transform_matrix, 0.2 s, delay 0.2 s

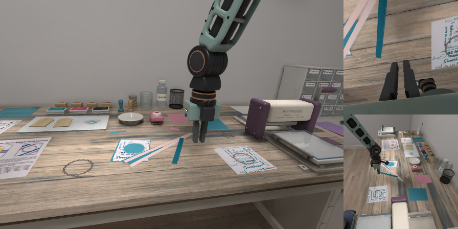R 500 187 53, 0 0 -100, 3 -100 0, 10. Camera 53 380 306, 92 -23 -33, -22 -97 6
matrix: 1.000 0.025 0.001 0.500 0.025 -1.000 -0.003 0.187 0.001 0.003 -1.000 0.053; gripper: 0.010

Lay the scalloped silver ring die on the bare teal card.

matrix: 0.999 0.052 0.001 0.500 0.052 -0.999 -0.004 0.299 0.000 0.004 -1.000 0.056; gripper: 0.016
